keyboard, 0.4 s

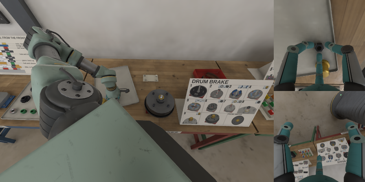R 524 221 -147, 0 100 0, -67 0 74, 142, tips 0 -82 147, 71 41 147, -71 41 147. L -147 655 392, 0 100 0, 49 0 -87, 35, tips 0 26 147, 22 -13 147, -22 -13 147. Base. Head 48 54. Camera 680, 0 81 59, 100 0 0

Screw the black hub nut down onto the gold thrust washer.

L> f5 w1 x1
